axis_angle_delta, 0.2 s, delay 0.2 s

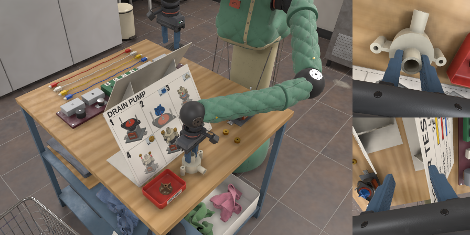R 735 -40 331, 0 0 -100, -18 -98 0, 55. L 985 227 52, 0 0 -100, 99 -12 0, 27. Base. Camera 1681 645 948, -62 -43 -65, -57 82 0

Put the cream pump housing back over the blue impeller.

right position: 0.0 0.0 0.0
left position: -0.1 0.0 3.6; gripper: 0.0
base: 0.0 0.0 0.0
